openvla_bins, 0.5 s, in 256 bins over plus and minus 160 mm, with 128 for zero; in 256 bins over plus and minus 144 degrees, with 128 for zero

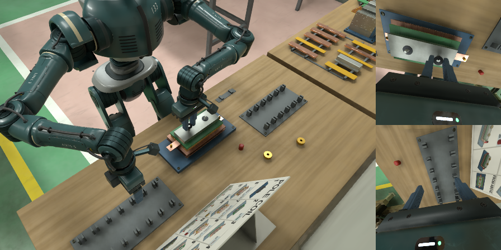R -161 174 772, -1 63 77, 67 58 -46, 78. L 4 -2 961, -1 63 78, -74 51 -43, 23. Base. Camera 868, 1 -63 -78

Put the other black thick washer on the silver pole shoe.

128 128 128 128 128 128 180 129 129 129 128 128 128 35 128 128 128
